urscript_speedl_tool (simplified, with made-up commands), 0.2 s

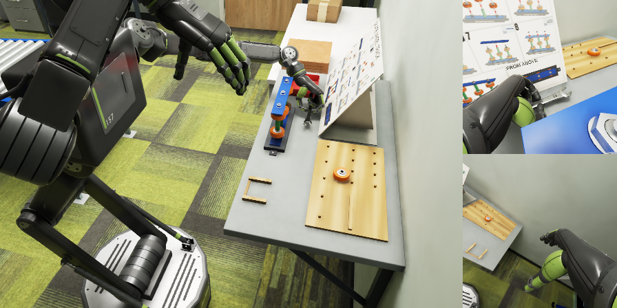R -46 316 552, 0 100 0, 96 0 -27, 96, tips 15 -12 123, 21 106 124, 4 106 125, -13 107 122, -28 104 102. L 257 779 1082, -12 86 -50, -95 5 32, 2, tips 18 -35 106, 18 -59 108, 7 -45 63, -10 -43 56, -22 -42 51. Base. Camera 1599, -2 67 75, 100 3 0

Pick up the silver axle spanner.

right: speedl(in_tool([-0.001, -0.002, -0.001, 0.00, 0.00, 0.00]), a=5)
right: rq_move(0)
right: set_thumb([0.000, 0.000, 0.000])
right: set_index([0.000, 0.000, 0.000])
right: set_middle([0.000, 0.000, 0.000])
right: set_ring([0.000, 0.000, 0.000])
right: set_little([0.000, 0.000, 0.000])
left: speedl(in_tool([0.035, -0.001, -0.060, 0.00, 0.00, 0.00]), a=5)
left: rq_move(255)
left: set_thumb([0.000, 0.000, 0.000])
left: set_index([0.000, 0.000, 0.000])
left: set_middle([0.000, 0.000, 0.000])
left: set_ring([0.000, 0.000, 0.000])
left: set_little([0.000, 0.000, 0.000])
set_base([0.000, 0.000, 0.00])
